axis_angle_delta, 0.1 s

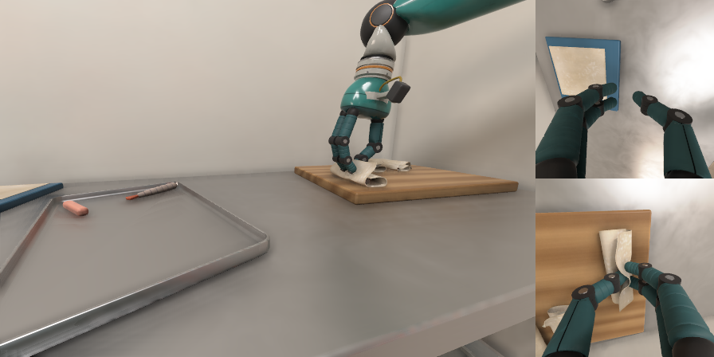R 505 -299 900, 1 16 -99, 8 98 16, 0, tips 0 -3 145, 12 8 146, -12 8 146. L 507 308 936, 19 0 -98, -98 1 -19, 21, tips 0 20 145, 12 -19 146, -12 -18 147. Base. Head -18 12. Camera 183 -29 956, 93 -30 -21, -31 -95 0

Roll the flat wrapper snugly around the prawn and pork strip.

right position: 0.1 -0.1 0.2; rotation: 0.95 -0.31 -0.02 0.8; thumb: 0.0 0.3 -0.2; index: 0.0 -0.3 -0.2; middle: 0.0 -0.4 -0.1
left position: 0.0 0.0 0.0; gripper: 2.2; thumb: 0.0 0.0 0.0; index: 0.0 0.0 0.0; middle: 0.0 0.0 0.0
base: 0.0 0.0 0.0
